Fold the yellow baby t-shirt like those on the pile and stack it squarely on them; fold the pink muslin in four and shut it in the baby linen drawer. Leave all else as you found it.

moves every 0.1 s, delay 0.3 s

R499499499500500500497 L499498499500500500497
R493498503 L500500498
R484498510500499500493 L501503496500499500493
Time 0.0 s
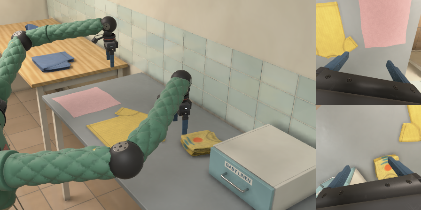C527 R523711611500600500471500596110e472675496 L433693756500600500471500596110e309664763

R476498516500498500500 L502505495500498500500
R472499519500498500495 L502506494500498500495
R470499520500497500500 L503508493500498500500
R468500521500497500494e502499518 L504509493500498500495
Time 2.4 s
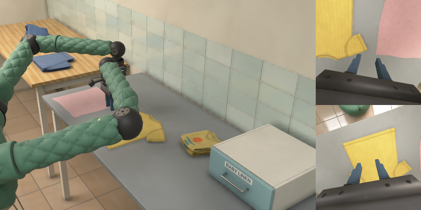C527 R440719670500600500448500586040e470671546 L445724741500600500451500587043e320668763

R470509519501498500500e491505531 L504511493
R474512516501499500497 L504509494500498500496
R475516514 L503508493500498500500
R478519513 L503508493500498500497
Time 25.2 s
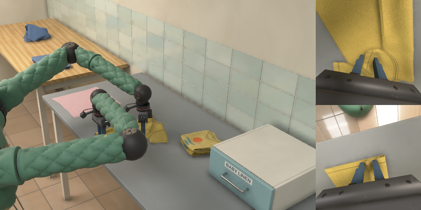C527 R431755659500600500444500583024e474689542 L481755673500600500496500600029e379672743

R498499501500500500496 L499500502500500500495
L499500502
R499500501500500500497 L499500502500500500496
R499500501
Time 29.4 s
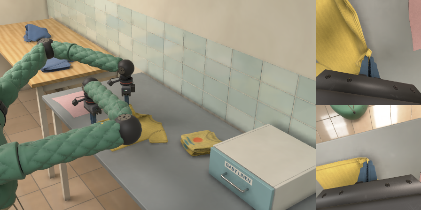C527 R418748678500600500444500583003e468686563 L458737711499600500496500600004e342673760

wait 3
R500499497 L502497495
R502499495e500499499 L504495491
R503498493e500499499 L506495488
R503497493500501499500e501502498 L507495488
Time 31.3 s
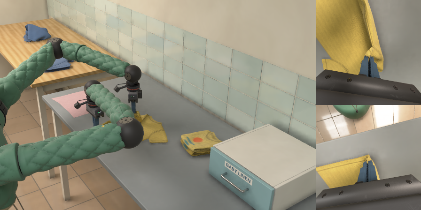C527 R422750672500600500444500583003e470686556 L469739694500600500497500600004e358670754

R501503495 L506513490
R501503496 L504513492
R501502497 L503511494
R501502497 L502510495
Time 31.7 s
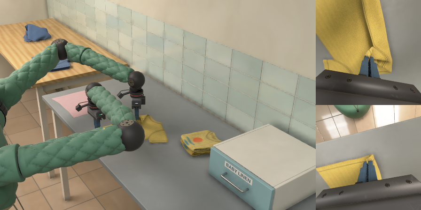C527 R424751669500600500444500583003e471687553 L473745689500600500497500600004e364671751

R500502497 L501509496e509503496
R500502497 L500507497e508505497
L500503497e506505498
hold
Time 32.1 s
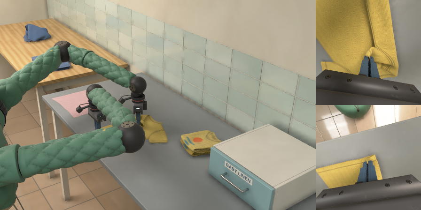C527 R425753668500600500444500583003e472688552 L475751686500600500497500600004e368673750

hold
hold
R500498499500500500511 L499497498501500500510
R501497498500500500523 L499497496501499500522
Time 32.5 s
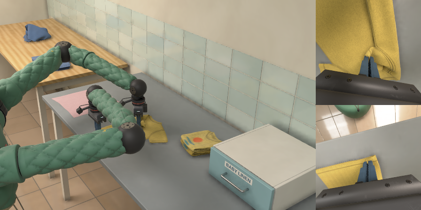C527 R425754668500600500444500583003e472689552 L475754686500600500497500600004e369673750

R502496496 L500497494
R502496494 L500496493
R501496496 L499495495
R500496498 L499495497
hold
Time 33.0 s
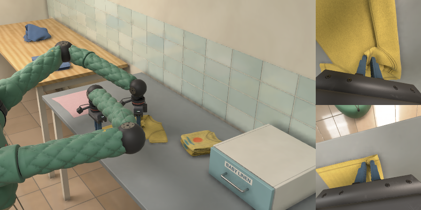C527 R425753667500600500444500583024e472688551 L475753684500600501496499600024e369673749

hold
R500498499
hold
R499497499 L499496499
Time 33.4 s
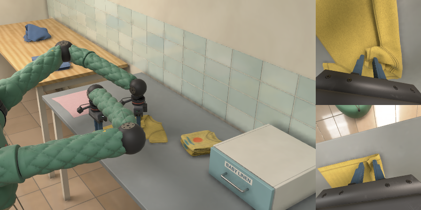C527 R426752666500600500444500583026e472688550 L475752683500600501496499600026e370672749

R499494499 L500489498
R499489498e500496499 L501481497
R500486497501499500500 L502477496500501500500
R500484497 L503476495499500500500
R501485497 L504481494500496500500
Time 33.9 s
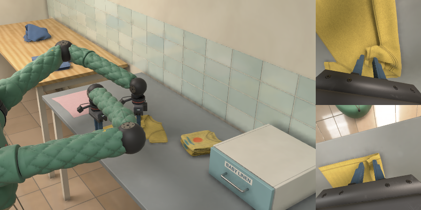C527 R426751666500600500444500583026e472687550 L475750683500600501496499600026e369672749

R502486496 L505486492500491500500
R503487494 L507489490500488500500e514494490
R504488492 L509489488500486500500
R506489489 L510489485500486500500
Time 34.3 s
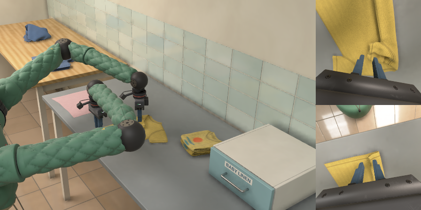C527 R426745665500600500443500582026e472684548 L477742681500600500492500600026e370669748

R507490486 L511490484500486500500
R509490484 L512491483500486500500
R511491482 L513493482500485500500
R512491481 L513494482500484500500e521496484
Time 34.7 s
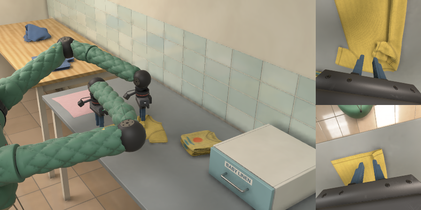C527 R429741662500600501443500582026e473682545 L481738676500600500473500596026e374665744

R512493480 L513495482500484500500e521496483
R511495480 L512496483500485499500e520498484
R511496481 L511499485500485499500
R511497483 L511499486500485500500
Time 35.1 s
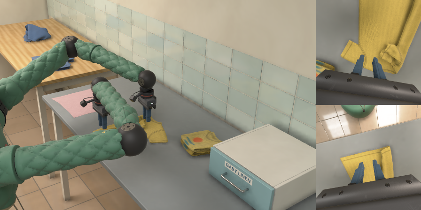C527 R434738655500600501443500582026e474681537 L487735670499600500452500588026e381662739

R510499484e502504483 L510500486500486500500
R509500484e501502485 L510500486500487500500
R509500484 L509500487500487500500
R508500485 L508501487500487500500
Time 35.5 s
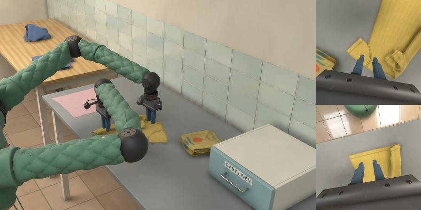C527 R439737648500600501443500582026e475681528 L492735663500600500434500575026e387660733

R508501486 L508502488500488500500
R508502487 L507502490500489499500
R507502488 L507502490500490499500e514501487
R506502489 L506502491501491500500
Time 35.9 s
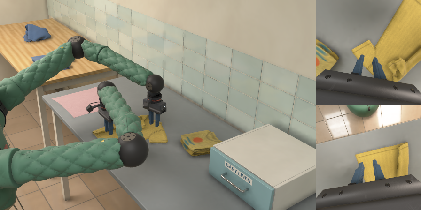C527 R443738641500600501443500582026e475681521 L496736658499600500421500561026e392660729

R505502490 L505501492501492500500
R502501494 L502501495
hold
hold
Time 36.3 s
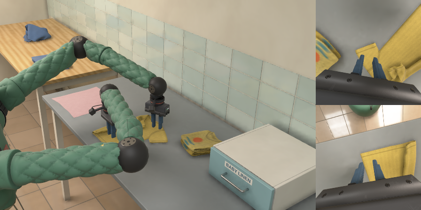C527 R446739637500600501443500582026e475682515 L499738655500600500413500549026e395658725

hold
R500500498500500500497 L500498498500503500500
R501502497 L502498498500507500500
R501504496501500501500 L503499498501511500500
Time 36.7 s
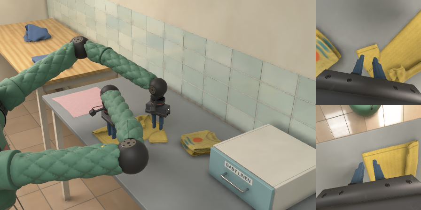C527 R446740636500600500443500582026e475682514 L500738654500600500412500547026e396658724

R501504496 L502500498501512501500
R501504496 L502500497501514501500
R501505496501500500500 L503500498501515500500
R501506496 L503501498501515500500e510507493
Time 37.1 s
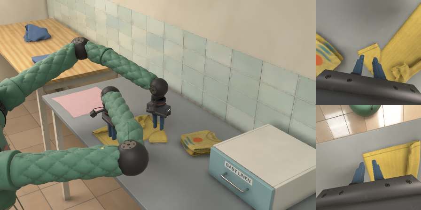C527 R447741635499600501443499582023e476684513 L501739654500600501418499557026e397659724

R501506496501501501500 L502502497501516501500
R500506497 L502502497501517501500
R500506497501500501500 L502504498501518501497
R500507497 L502505498501518500500
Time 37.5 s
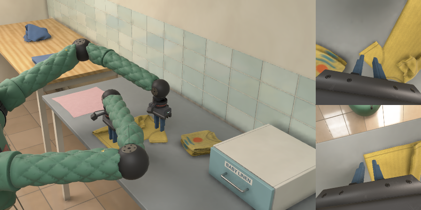C527 R448744634499600502443498582023e476686511 L502740653499600502432498573026e399661723

R500507498502500500500 L502506498501518500500e510510494
R499506499 L501507498501517500500
R499506498501500501500 L500507498502517501500
R499507499 L500509499502516501500
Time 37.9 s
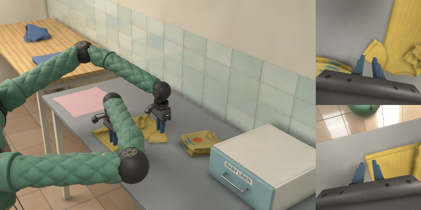C527 R448747633497600503444496583023e476688509 L503742653499600504453496588023e401664722

R500506499500500500500 L501508499501515500500
R499505499 L500508499500514500500
R499505499 L499508499501512500500e507510496
R499504499 L499513499501507500500e508510495
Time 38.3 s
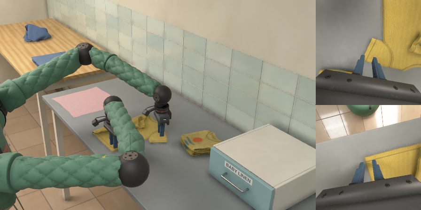C527 R448751633497600504444495583023e476691508 L504746652499600506476494597023e402666721

R499503499 L499516499500503500500e508513496
L499512500
R500500500
hold
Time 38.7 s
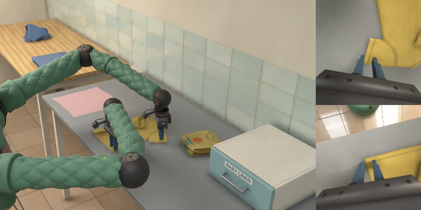C527 R448753633497600504444495583023e476692508 L504751652499600507490493599023e403668721

hold
R499499499
R499502499 L499501499
R499504500 L499504499
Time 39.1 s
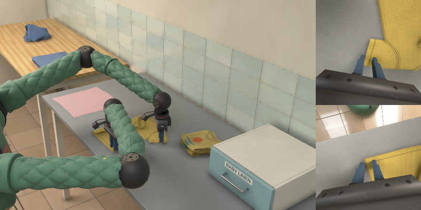C527 R448754633497600504444495583023e476693508 L504753652499600506490494599023e404670721

R499504500 L499505500
R499502500 L499503500
R499501499 L499501500
R499500499500500500497 L499501499
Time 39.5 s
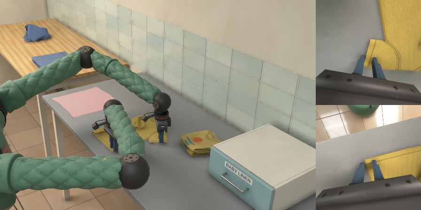C527 R448755633497600504444495583023e476694508 L504755652499600506490494599023e404671721

R499501499 L499501499
R499501499 L499501499
R499501499 L499501500
hold
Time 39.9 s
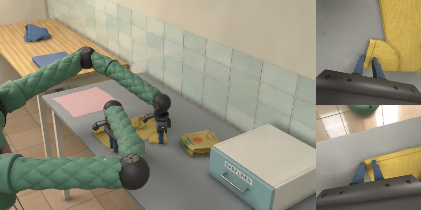C527 R448756633497600504444495583023e477694508 L504756653500600506490494599023e404671722

hold
R499501500500500500497 L499501500500500500495
hold
R498501500500500500496 L499501501501500500490
R498501501 L499501502
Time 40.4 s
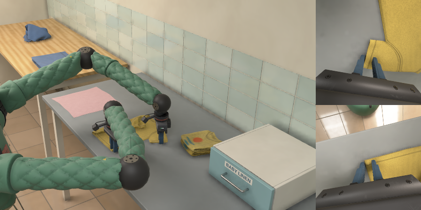C527 R448756633497600504444495583017e477695508 L504756653500600506490494599023e404672722

R498501501500500500496 L499501502500500500497
R498501501 L499501502
R498501501500500500497 L499501502500500500497
R498501502 L499501502
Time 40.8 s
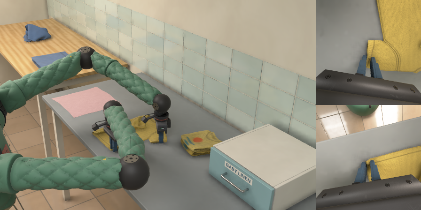C527 R448756634497600505444494583009e477695509 L504756653500600507491493599010e404672722

R498501501 L499501502500500501495
R498501501
R498501501 L499500501500500500500
R498501501
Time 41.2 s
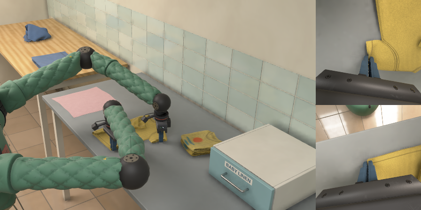C527 R447756634497600505444494583003e477695509 L504756654500600507491493599003e403672722

L499501500
hold
hold
hold
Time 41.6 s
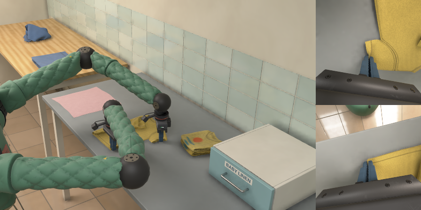C527 R447756635497600505444494583003e477695510 L504756655499600507491493599003e403672722

R498497500497500498500 L498492500497497500500
R498493500495500497500 L497484501495494499500
R497491502495500496500 L496479504494493499500
R497490502495500496500 L495478504494492499500
R497490502495500496500 L495478505494492499500
R497491502495500497500 L495481506494492499500e492501508
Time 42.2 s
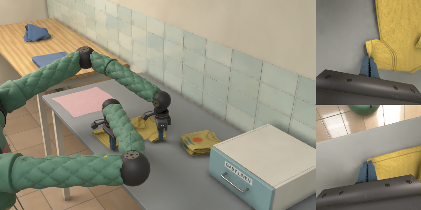C527 R447755635499600501444499583003e477693513 L504754655500600503486497599003e401672724

R497492502495500497500 L494482508494492499500e490502510
R497493503495500497500 L492482509494492498500e488502512
R496493504495500496500 L491483511494493498500
R495492505495500496500 L491484512494493498500
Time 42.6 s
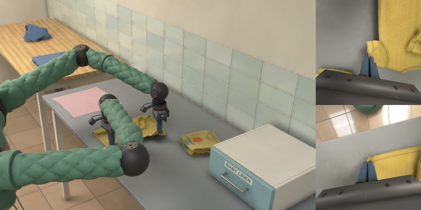C527 R446752636504600494444507583003e476687519 L502746658501600495476505597003e396671729

R495492506495500497500 L490485513494492498500
R495493506496500497500 L489486513494492498500
R495494506495500497500 L489487514495492498500
R494494506495500496500 L488489516495492498500e482505514
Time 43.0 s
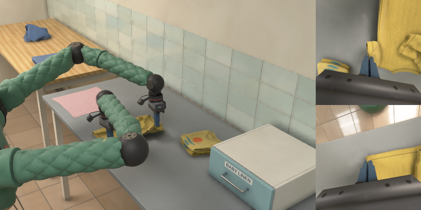C527 R444749638509599486445517582003e475682526 L498739663505599486465515593003e388670736

R494495506495500496500 L487490516495493497500e479505515
R494496506495500497500 L487490517494493497500e479507515
R494496507495500497500e494489522 L487492517495493497500
R494496507496500496500e492482523 L488494517495492497500
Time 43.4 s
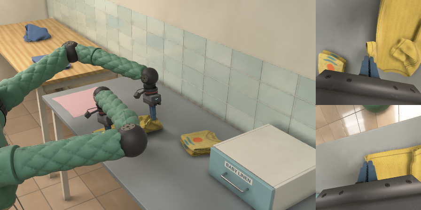C527 R443747641514597479446525580003e474679534 L494734669510597479455523586003e378671743

R494497507496500496500e491481523 L487496517495492497500
R494498507495500497500e491484524 L486496518495492496500
R494500507495500497500e492492524 L487498517495492496500
R494500507495500497500e493497523 L488499516495493496500
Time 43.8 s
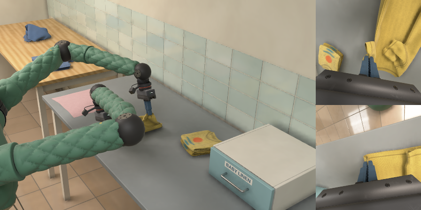C527 R440746645519594473447533578003e471672543 L489731677517595474448532579003e367672750

R494501506495500497500e492495524 L488502516495493496500
R494501506495500497500e489489526 L487504517496492496500
R495501506496500496500e488487524 L488506516496492496500
R495502506496500496500e488489524 L489507514496492496500
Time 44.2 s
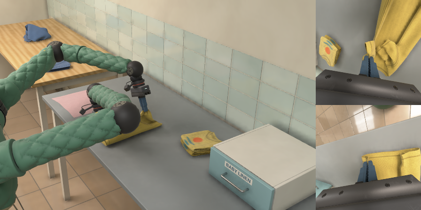C527 R438746648523591466449541575003e467666552 L483731685526592469441540570003e355676756

R495502505495500497500e487489525 L490508513496492496500
R495502505495500497500e486489526 L490509512496492495500
R496503504495499497500e486490525 L491511511496493495500
R497503504496500496500e487493523 L492512509496493495500
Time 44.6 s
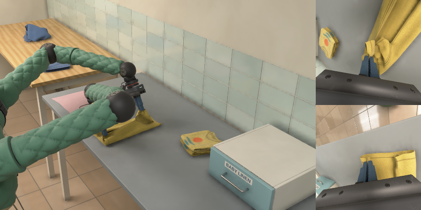C527 R436747651527587460451549572003e462659561 L479734692535588467436548560003e344680761

R497504503496500496500e489498522 L493513508496492495500
R497504502495500497500 L493513507496492495500
R497504501495500497500 L495512506497493495500
R498504501495500497500 L496514504497493495500
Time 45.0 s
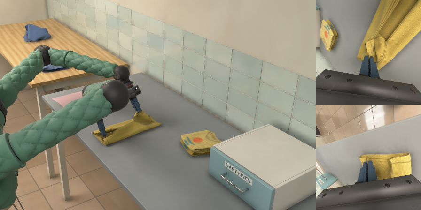C527 R434749653532583453454556568003e456653569 L475739697544583466434556550003e335685764

R498504501495500496500 L497515502497492495500
R499504500496500497500 L498514501497492495500
R499502499498500498500 L498508500
R499500499499500499500
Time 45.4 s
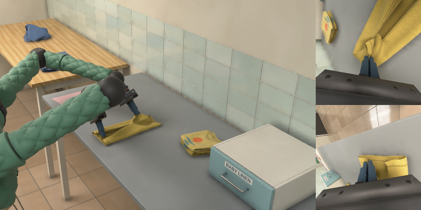C527 R433751655535577448456563564003e453653576 L473745700554578467433563540003e328689766

hold
hold
hold
R499499500 L500498498
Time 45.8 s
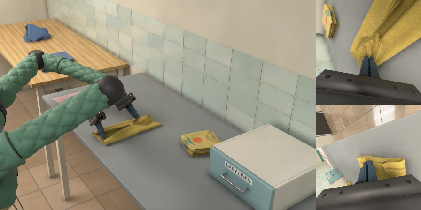C527 R433753655538574444459567561003e451654580 L472750701559574469433567533003e325692767

R498499502 L501499497500499499500
R496499503 L501500497
R496498503 L501500496
R496498504 L501499496
R496498504501500501500 L502499496
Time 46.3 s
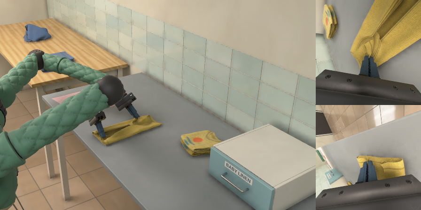C527 R433753656538574444459567561003e451654580 L473750700560574470434567533003e325692767

R496499503 L501499497
R497499502 L501499497
hold
hold
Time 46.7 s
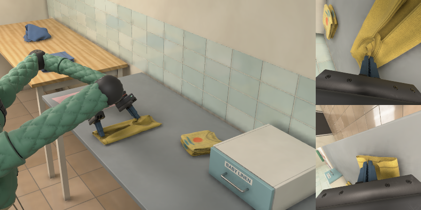C527 R431753658537574444458567561003e450655582 L474750699560574470434567533003e326692767

hold
R500496498500499499511 L499496499501500500511
R500494498500499499521 L499495498501500500521
R499493498 L499494498
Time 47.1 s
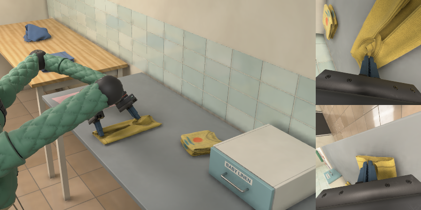C527 R431753658537575445458567562003e450655582 L474750699560574470434567533003e327692766

R498493499 L499494499
R497492502 L497492500
R496491504501500500500 L496491500501500501500
R495488505506500504500 L494488501503500505500
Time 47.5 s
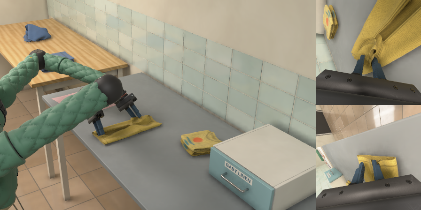C527 R431751658538574445458567561024e450654582 L474749699560574470434567534024e327691766

R495484506511500507500e509500484 L493485502505501510500e511487497
R497480504514500509500e513500476 L495482503508503511500
R499477502514500509500e515502473 L497481505511506511500
R504476501514500510500e517505469 L499480506512509511500
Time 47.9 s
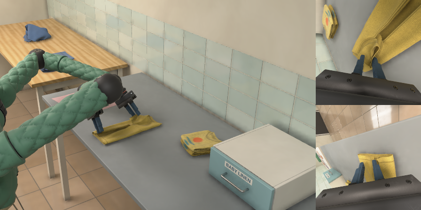C527 R429747660535579449456562565024e450653581 L472746700556578472431563535024e327690766

R506479500513500509500 L501482506511510510500
R505487500508500506500 L501488504
L500494501503502502500
R498499500
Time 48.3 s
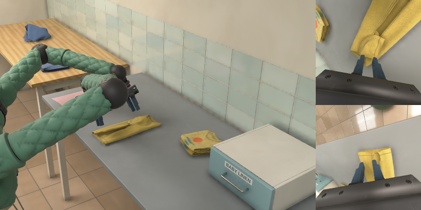C527 R430738662524591466448541575024e456651568 L471738702541589480426545550024e333682764

hold
L499498498500501500500
R501498495501498501500 L496497499501503501500
R502498493502495502500 L492497500501505501500
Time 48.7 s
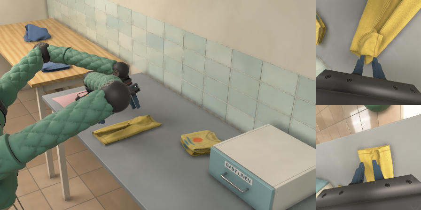C527 R431737662521593470447536577024e458652563 L471737703537591482427540555024e335680763

R503499491503493503500 L489497501502507501500
R503499491503493503500 L488497501502509501500
R504498491503492504500 L487496500502509501500
R504498490503491504500 L486497500502510501500
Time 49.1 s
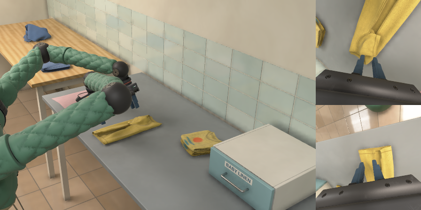C527 R432736660520594473443534575024e460652560 L470736703535592481429539559024e335680764

R504499489503491504500 L486497500503511501500
R504499489503491504500 L485496499503511501500
R504499489503490505500 L484496498503511501500e495500501
R504498490503489505500 L484497498503512501500e495499501
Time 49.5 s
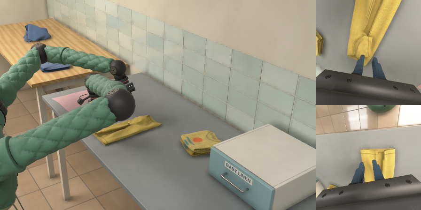C527 R433736657518596479432527568024e463655552 L464735704531593480438536570024e331681764

R504499489504488505500 L483497497503513501500
R504499489504489505500 L483497497503513502500
R503499490504489505500 L483497496503513502500
R503498491504488505503e507514482 L483497495503514502503
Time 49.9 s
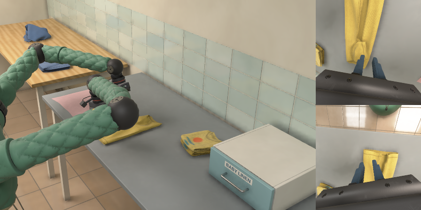C527 R435736653514598486421519558024e467659543 L458735704526594479451532581024e328681765

R503499492504487505500e507516483 L482497495503514502500
R502499493504487506500e507517484 L481497494504515502500
R501499493504487506500 L481498494504515501500
R501498494504487505500 L481499493504515501500
